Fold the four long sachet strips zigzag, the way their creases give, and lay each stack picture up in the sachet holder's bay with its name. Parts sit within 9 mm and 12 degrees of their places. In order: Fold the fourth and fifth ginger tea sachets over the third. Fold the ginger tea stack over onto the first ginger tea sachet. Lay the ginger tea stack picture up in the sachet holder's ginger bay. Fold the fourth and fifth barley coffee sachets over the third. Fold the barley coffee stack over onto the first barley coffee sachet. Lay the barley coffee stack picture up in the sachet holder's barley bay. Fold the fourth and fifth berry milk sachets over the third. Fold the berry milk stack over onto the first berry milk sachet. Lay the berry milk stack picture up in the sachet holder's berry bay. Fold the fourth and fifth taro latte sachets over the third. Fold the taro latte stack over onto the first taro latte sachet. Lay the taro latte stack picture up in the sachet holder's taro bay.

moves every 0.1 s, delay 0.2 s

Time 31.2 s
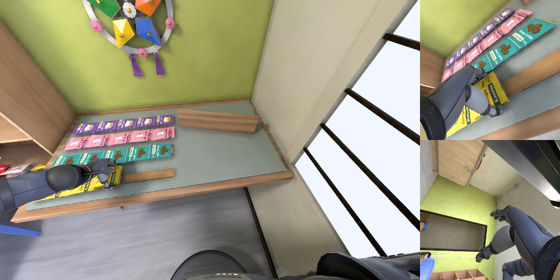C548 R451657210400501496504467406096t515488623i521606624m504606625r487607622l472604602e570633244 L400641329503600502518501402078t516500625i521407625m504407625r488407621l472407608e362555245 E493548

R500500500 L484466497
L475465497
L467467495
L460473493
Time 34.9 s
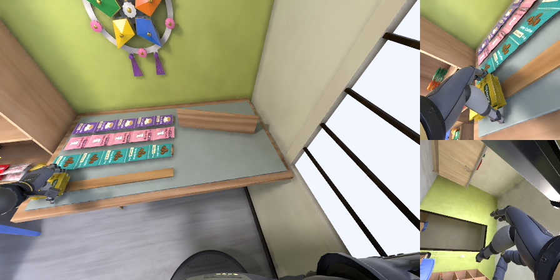C548 R451657211400501496504467406096t515488623i521606624m504606625r487607622l472604602e570634244 L349642320476596514519519404096t515514622i521393624m504392624r487391620l472396602e361555224 E493548

Lt500492502i500509502m500507501r500506501l500506503
Lt500488502i500513502m500512501r500511501l500510505
Li500510501l500510505
Lt500492501i500504500r500506500
Lt500499500i500498500m500505500r500506500
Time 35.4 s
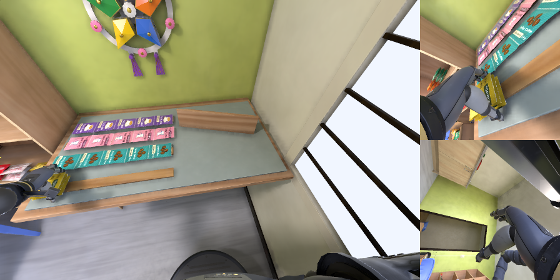C548 R451657211400501496504467406096t515488623i521606624m504606625r487607622l472604602e570634244 L349642320476596514519519404093t515508624i521401626m504398625r487397621l472402606e361555224 E493548

Lt500494501i500503500m500501500r500507500l500501500
Lt501480501i500512501m500504500
Lt501465499i500520501m500507500r500505501
Lt501463498i500518501m500508500r501506501l499497499
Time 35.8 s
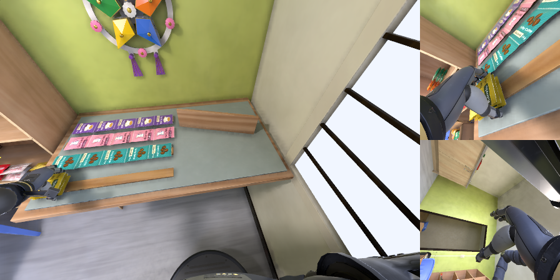C548 R451657211400501496504467406096t515488623i521606624m504606625r487607622l472604602e570634244 L349642320476596514519519404085t515504624i521403625m504406625r487406621l473408608e361555224 E493548

Lt501466498l499498499
Lt500470499i500514501m500506500r500505500
Lt500474500i500513501m500505500
Lt499476500i500512501
Lt499477500i500511501m500504500
Lt499478500i500510501
Lt499479501i500509501m500503500
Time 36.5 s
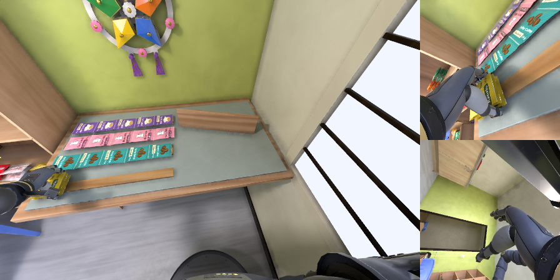C548 R451657211400501496504467406096t515488623i521606624m504606625r487607622l472604602e570634244 L349642321476596514519519404079t515502624i521407625m504407625r487406621l473412609e361555224 E493548

L500499499
L500497499t499480501r501504501
L500495500
L501492500t500478500
L501489500r500503500
L500485500
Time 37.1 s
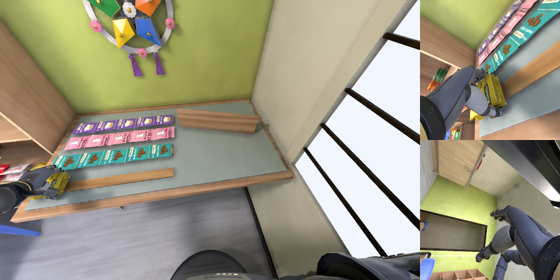C548 R451657211400501496504467406096t515488623i521606624m504606625r487607622l472604602e570633244 L349641320476596514519519404080t515502624i521407625m504407625r488406622l473412610e361555223 E493548

L500483500
L501484499t500480501
L501486500
L500489500t500481501i500508501m500503500
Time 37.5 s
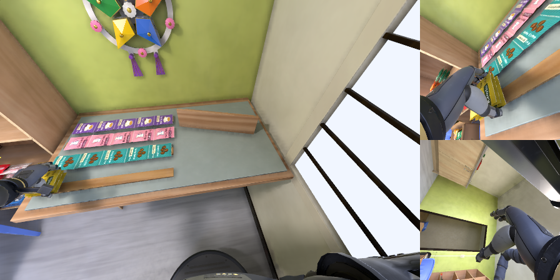C548 R451657211400501496504467406096t515488623i521606624m504606625r487607622l472604602e570634244 L349635320476596514519519404080t515502624i521407625m504407625r488406622l473412610e361555220 E493548

hold
hold
hold
L504498503
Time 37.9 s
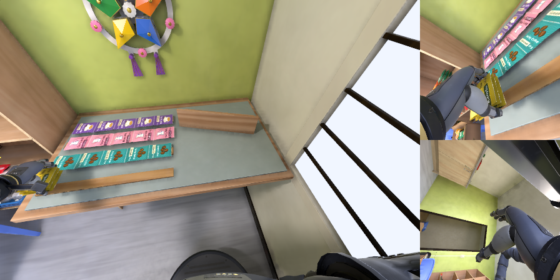C548 R451657211400501496504467406096t515488623i521606624m504606625r487607622l472604602e570634244 L349631320476596514519519404080t515502624i521407625m504407625r488406621l473412610e361554217 E493548

L507496507500499500500
L513493513500497500500
L519491519500495500500
L524489523500490501500
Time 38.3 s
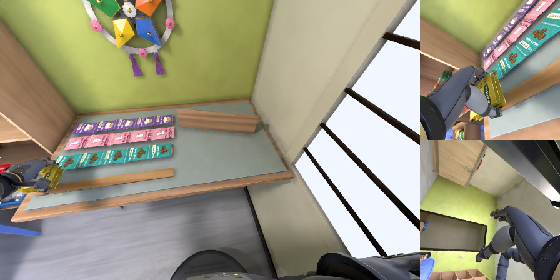C548 R451657211400501496504467406096t515488623i521606624m504606625r487607622l472604602e570634244 L351630322476596514520519404080t515502624i521407625m504407626r488406622l473412610e361554219 E493548

L527488525500485501500
L528487527500483500500e500496546
L528487527500482500500e503494551
L527487527500482501500e508494553
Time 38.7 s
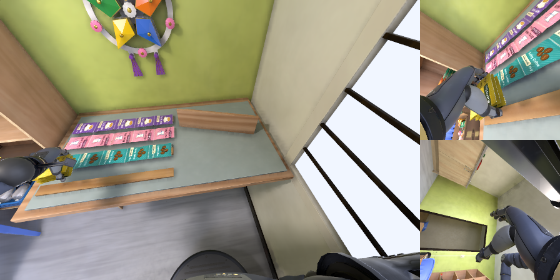C548 R451657211400501496504467406096t515488623i521606624m504606625r487607622l472604602e570634244 L362626332474596510536519409080t515502624i521407625m504407625r488406621l473412610e360555230 E493548

L527488526499482501500e512495554
L527487527499481500500
L527488527500481500500
L527488526500482500500
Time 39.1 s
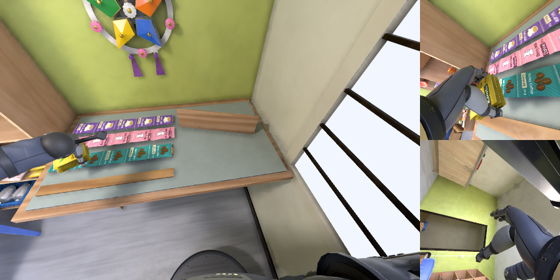C548 R451657211400501496504467406096t515488623i521606624m504606625r487607622l472604602e570634244 L373620344472596502560519422080t515502624i521407625m504407626r488406621l473412609e364552253 E493548

L527487526500482500500
L527487527499482501500e533496549
L528487527499483501500e536495546
L530486528500484500500
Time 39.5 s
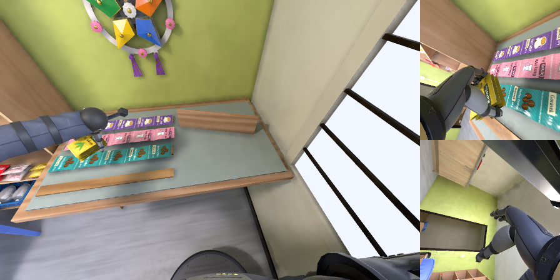C548 R451657211400501496504467406096t515488623i521606624m504606625r487607622l472604602e570634244 L385615355473596495580519442080t515502624i521407625m504407625r488406621l473412609e374551275 E493548

L530486529500486500500
L526488525500491500500
L522490520
L515493514
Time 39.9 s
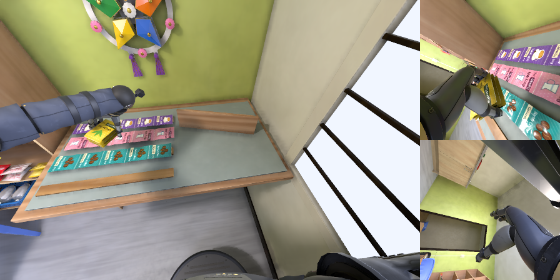C548 R451657210400501496504467406096t515488623i521606624m504606625r487607622l472604602e570634244 L398610367475596488590519462080t515502624i521407625m504407625r488406621l473412609e390550293 E493548

L508495508
L503497503
L501499501
hold
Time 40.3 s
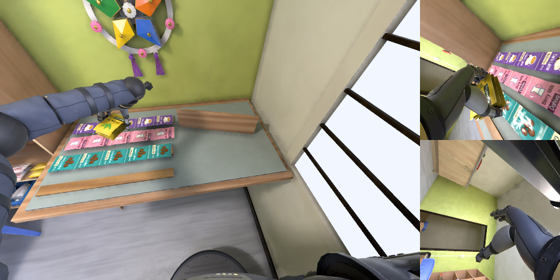C548 R451657210400500496504467406096t515488623i521606624m504606625r487607622l472604602e570634244 L403607372475596488591519463080t515502624i521407625m504407625r488406621l473411609e398550300 E493548

hold
hold
B503500493
B508500481
L501500502 B513500466
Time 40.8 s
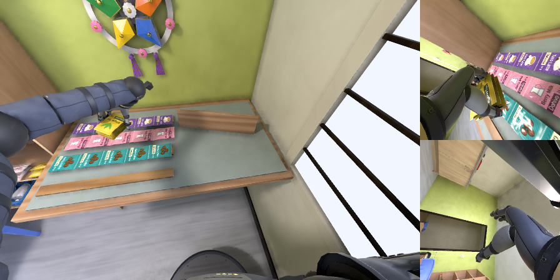C548 R451657211400501496504467406096t515488623i521606624m504606625r487607622l472604602e570634244 L404607373475596488591519463080t515502624i521407625m504407626r488406621l473411609e399550300 E493548

B518499452
L503500503 B522499439
B526498429
L502499500 B529497422
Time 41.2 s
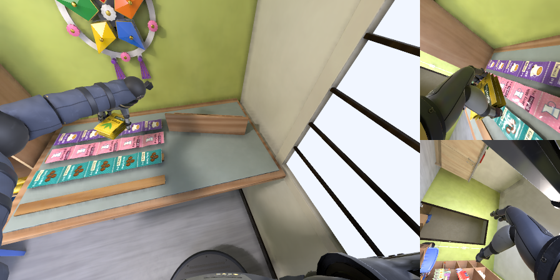C548 R451657211400501496504467406096t515488623i521606624m504606625r487607622l472604602e570634244 L404607373475596488591519463080t515502624i521407625m504407626r488406621l473411609e398550297 E493548

R500500501 B531497417
L502500501 B531497417
B531497418
B530497422
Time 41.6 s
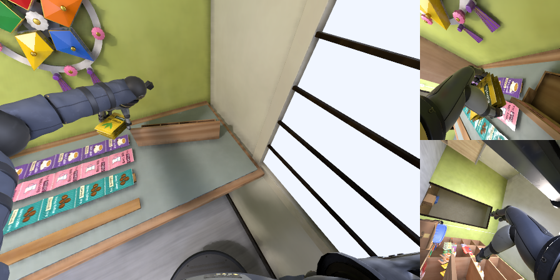C548 R451657211400501496504467406096t515488623i521606624m504606625r487607622l472604602e570634244 L404607373475596488591519463080t515502624i521407625m504407626r488406621l473411609e397550295 E493548

B527497428
B524497437
B520497449
L499498498 B515498463
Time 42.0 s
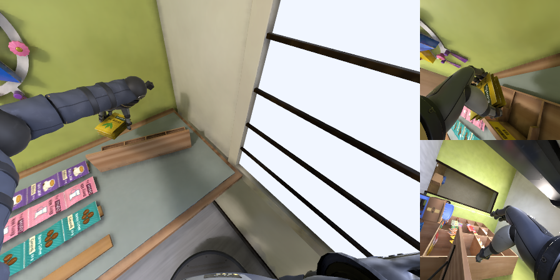C548 R451657210400501496504467406096t515488623i521606624m504606625r487607622l472604602e570633244 L404607373475596488591519463080t515502624i521407625m504407626r488406621l473411609e398550296 E493548

R500500498 B510498478
L498498497 B505498491
L497499497
hold
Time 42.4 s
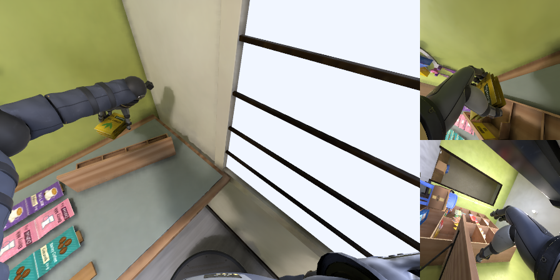C548 R450657210400500496504467406096t515488623i521606624m504606625r487607622l472604602e570634243 L404607373475596488591519463080t515502624i521407625m504407626r488406621l473411609e399550299 E493548

hold
hold
hold
L498501498500499500500 B500500500
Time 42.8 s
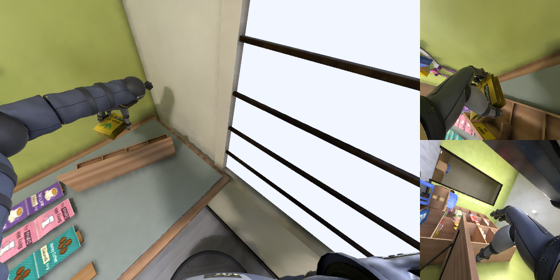C548 R451657211400501496504467406096t515488623i521606624m504606625r487607622l472604602e570634244 L403607373475596488591519463080t515502624i521407625m504407626r488406621l473411609e399551300 E493548

L496503495500498500500
L495504493500495500500
L495505493500491500500
L495505493500488500500
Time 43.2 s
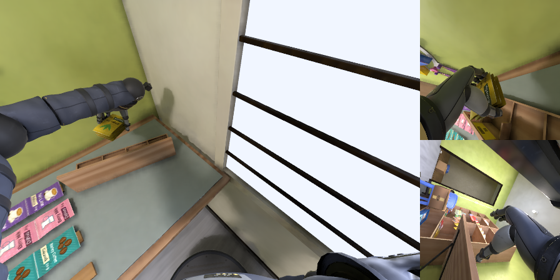C548 R451657211400501496504467406096t515488623i521606624m504606625r487607622l472604602e570634244 L402608371475596487592519465080t515502624i521407625m504407626r488406621l473411609e398551299 E493548

L495505492500486500500
L494506492499484500500
L493507492499483500500t501480501i500509501
L492506491500483501500
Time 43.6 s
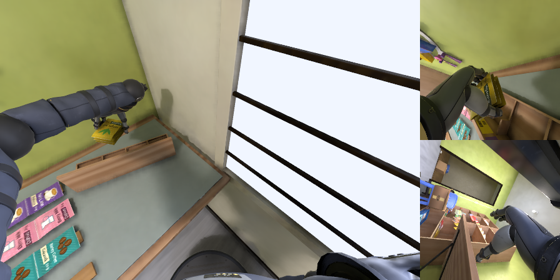C548 R450657211400501496504467406096t515488623i521606624m504606625r487607622l472604602e570634244 L400611368478596483597519483080t515502624i521407625m504407626r488406621l473411609e399553300 E493548

L493506491500483501500
L493506491500483500500e509502506
L493507491500483500500e509497505
L493506491500483500500e509497505
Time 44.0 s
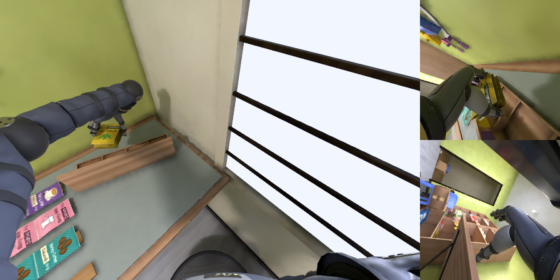C548 R451657211400501496504467406096t515488623i521606624m504606625r487607622l472604602e570634244 L397614364483596478598519509080t516502624i521407625m504407626r488406621l473411609e403557302 E493548

L493506492499483500500e511502505
L493506492499484500500e509506503
L493508491500485500500e505507501
L492512489500490500500
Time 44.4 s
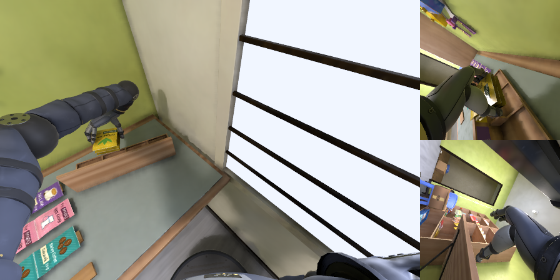C548 R450657211400501496504467406096t515488623i521606624m504606625r487607622l472604602e570633244 L394617360490596474592519534080t516502624i521407625m504407626r488406621l473411609e407556304 E493548

L492516488500495500500
L493513492500498500500
L496509496500499500500
hold
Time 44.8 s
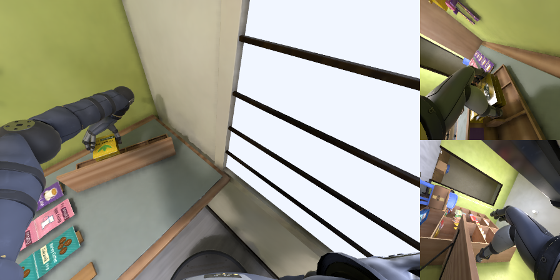C548 R451657211400501496504467406096t515488623i521606624m504606625r487607622l472604602e570634244 L391623356493596473587519546080t516502624i521407625m504407626r488406621l473411609e406560303 E493548

hold
L501499500
hold
hold
L502501498
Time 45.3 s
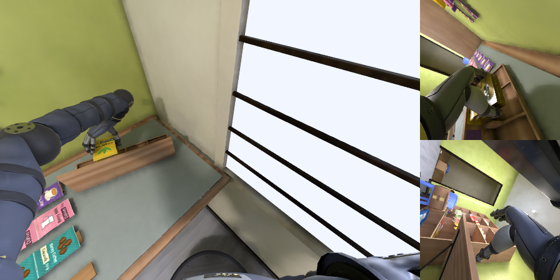C548 R450657211400501496504467406096t515488623i521606624m504606625r487607622l472604602e570634244 L390624355493596473587519546080t516502624i521407625m504407626r488406621l473411609e405562303 E493548

L503504496t499480501
L503512495
L502519496
L501522498
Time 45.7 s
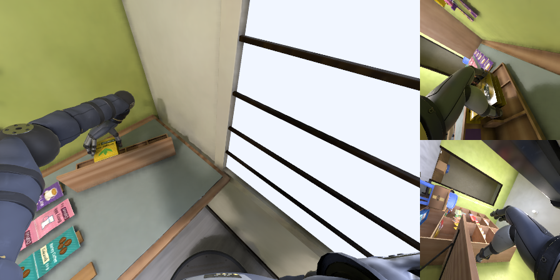C548 R450657211400501496504467406096t515488623i521606624m504606625r487607622l472604602e570634244 L391626354493596473587519546080t515502624i521407625m504407625r488406621l473411609e405562302 E493548

L501521499500501500500t500479501i500510501
L501516499
L500509500
L500504500t500478500
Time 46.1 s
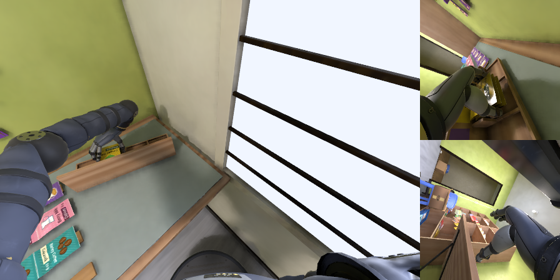C548 R451657210400501496504467406096t515488623i521606624m504606625r487607622l472604602e570634244 L391634353493596473587519546080t515502624i521407625m504407626r488406621l473411609e406567302 E493548

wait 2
Lt500489501i500505501m500502500r500502500l500499500
Lt500500501i500501500m500501500r500501500l500499500
Lt500502500i500499500m500498500r500498500
Lt500502500i500497500m500497500r500497500l500498499
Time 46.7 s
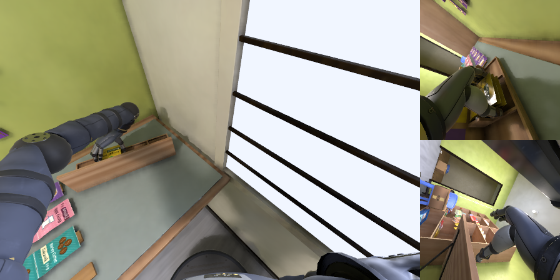C548 R451657211400501496504467406096t515488623i521606624m504606625r487607622l472604602e570634244 L391637353493596473587519545080t515502624i521407625m504407626r488406621l473410609e407569303 E493548

Lt500502500i500496500m500495500r500495500l500496499
Lt500506500i500495501m500492500r500492500l499489496
Lt500504500r500494500
Li500496500l499492496
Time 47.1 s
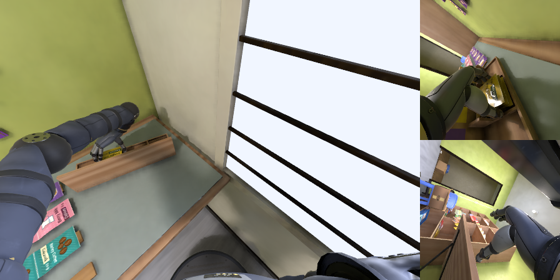C548 R450657211400501496504467406096t515488623i521606624m504606625r487607622l472604602e570634244 L391637353493596473587519545087t515505624i521404625m504404626r488403621l473410609e407569303 E493548

hold
hold
hold
hold
L500496499t500502500i500496499m500497500r500497500l500496498
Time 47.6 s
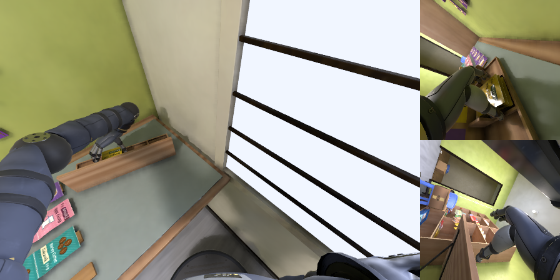C548 R450657211400501496504467406096t515488623i521606624m504606625r487607622l472604602e570634244 L391637353493596473587519545096t515509624i521399626m504397626r488397622l472400605e407569303 E493548

L499490499
L494482497
L489477494e483481494
L479476489500501500500e476474490
L469479484500502499500e468479481
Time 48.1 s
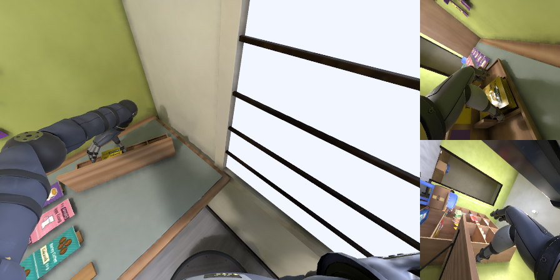C548 R450657211400500496504467406096t515488623i521606624m504606625r487607622l472604602e570634244 L390633352493596473587519545096t515511623i521395625m504395626r488394622l472397603e404566302 E493548

L461486479501507498500
L456492477501512498500
L457497476502515497500
L461499477502517497500
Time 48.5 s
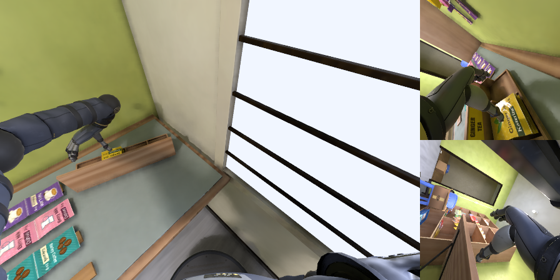C548 R450657210400500496504467406096t515488623i521606624m504606625r487607622l472604602e570634244 L378624346493596474590518541096t515511623i521395625m504394626r488394622l472397603e390557294 E493548

L464501476502518497500
L466502475502518497500e470492455
L467503472502518497500e473493452
L469503471503518497500
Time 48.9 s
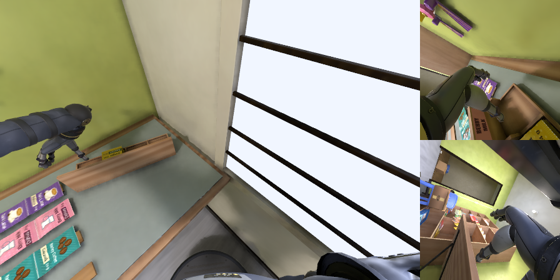C548 R451657211400501496504467406096t515488623i521606624m504606625r487607622l472604602e570634244 L360624336491597479598513517096t515511623i521395624m504394626r488394622l472397603e374554275 E493548

L470504470503518497500
L471504469502518497500
L473504467502518497500
L474505466503517497500
